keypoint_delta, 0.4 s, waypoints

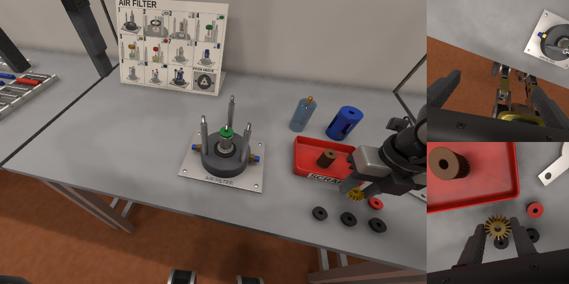R 318 378 176, 0 100 0, 97 0 -23, 38. L -204 116 233, 0 100 0, 100 0 -9, 110. Base. Head 5 50. Camera 429, 0 77 64, 100 0 0

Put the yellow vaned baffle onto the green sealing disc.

R481372508507499499493499502 L500500500 B500500500 E500499
